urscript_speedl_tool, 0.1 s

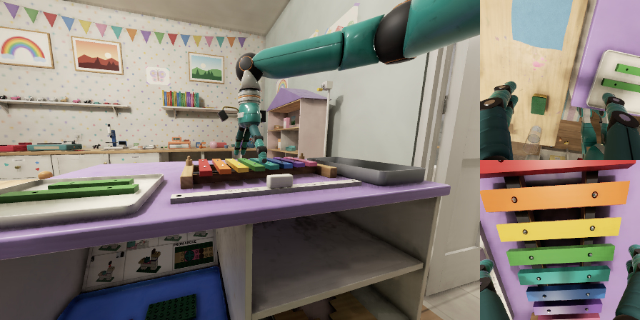R 24 56 440, 0 100 0, -25 0 97, 126, tips 0 -100 128, 12 99 130, -12 100 130. L -520 -61 207, 0 100 0, 92 0 38, 126, tips 0 75 145, 12 -74 147, -12 -74 147. Camera 882, 0 13 99, 100 0 0

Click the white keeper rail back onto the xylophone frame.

speedl(in_tool([-0.001, 0.000, -0.047, 0.00, 0.00, 0.00]), a=5) # right
rq_move(0) # right
set_thumb([0.000, 0.000, 0.000]) # right
set_index([0.000, 0.000, 0.000]) # right
set_middle([0.000, 0.000, 0.000]) # right
speedl(in_tool([0.000, 0.000, 0.000, 0.00, 0.00, 0.00]), a=5) # left
rq_move(0) # left
set_thumb([0.000, 0.000, 0.000]) # left
set_index([0.000, 0.000, 0.000]) # left
set_middle([0.000, 0.000, 0.000]) # left
